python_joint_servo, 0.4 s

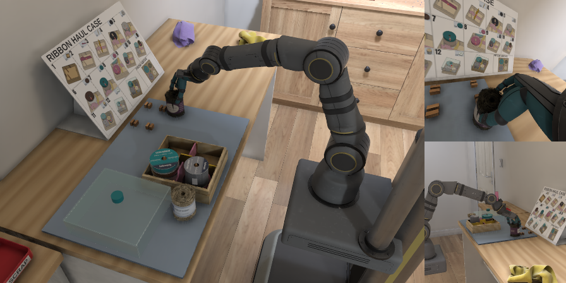R joints 7 17 -3 95 -15 26 59, 601 -92 80, 32 27 -91, 65 -76 0, 36, tips 13 7 104, 13 74 106, 5 37 59. Torso joints 386. Base. Camera 180 770 749, 24 -70 -67, -95 -32 0
arm.servo_j([0.125, 0.296, -0.055, 1.654, -0.261, 0.455, 1.032])
arm.gripper.move(0.036)
arm.move_thumb(0.013, 0.007, 0.104)
arm.move_index(0.013, 0.074, 0.106)
arm.move_middle(0.005, 0.037, 0.059)
torso.move(0.386)
base.move(0.000, 0.000, 0.000)

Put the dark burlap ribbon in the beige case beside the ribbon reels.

arm.servo_j([0.118, 0.283, -0.055, 1.650, -0.264, 0.472, 1.037])
arm.gripper.move(0.021)
arm.move_thumb(0.013, 0.024, 0.103)
arm.move_index(0.014, 0.056, 0.105)
arm.move_middle(0.005, 0.037, 0.056)
